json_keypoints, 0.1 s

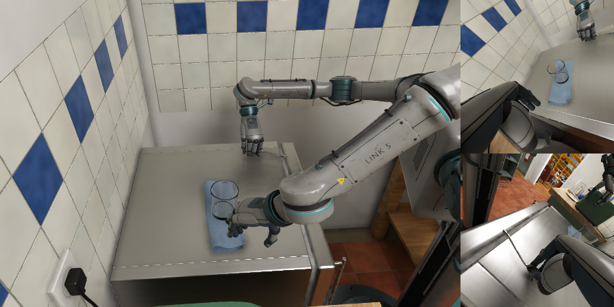R 562 -181 868, 0 -2 -100, -39 92 -2, 0, tips 17 42 120, 23 55 121, 2 50 122, -13 50 120, -28 52 106. L 484 293 1025, 0 1 -100, -90 44 0, 50, tips 15 -15 122, 21 -80 123, 4 -80 123, -12 -80 119, -28 -82 106. Camera 420 744 1609, 19 -76 -62, -97 -23 -2
{"right": {"points": [561.5, -178.4, 988.2, 565.5, -190.2, 868.4, 557.7, -171.7, 868.0], "thumb": [16.5, 41.7, 119.5], "index": [22.6, 55.1, 121.2], "middle": [2.0, 50.4, 122.0], "ring": [-12.9, 50.0, 119.6], "little": [-28.0, 51.9, 106.2]}, "left": {"points": [483.1, 292.4, 1145.1, 451.9, 308.5, 1025.1, 515.2, 277.7, 1025.1], "thumb": [14.7, -14.8, 122.2], "index": [21.2, -80.1, 123.3], "middle": [3.7, -80.3, 123.1], "ring": [-12.2, -80.4, 119.1], "little": [-27.6, -81.7, 106.4]}}

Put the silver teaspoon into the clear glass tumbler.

{"right": {"points": [557.4, -175.2, 1007.0, 567.2, -185.6, 887.4, 559.3, -167.2, 886.8], "thumb": [17.6, 62.7, 108.5], "index": [20.5, 42.6, 116.6], "middle": [4.8, 40.7, 116.8], "ring": [-12.9, 49.9, 119.6], "little": [-27.9, 52.6, 106.7]}, "left": {"points": [482.9, 292.4, 1145.1, 451.7, 308.5, 1025.1, 515.1, 277.7, 1025.2], "thumb": [14.7, -15.1, 122.2], "index": [21.2, -80.2, 123.3], "middle": [3.8, -80.6, 123.0], "ring": [-12.2, -80.5, 119.1], "little": [-27.5, -81.3, 106.7]}}
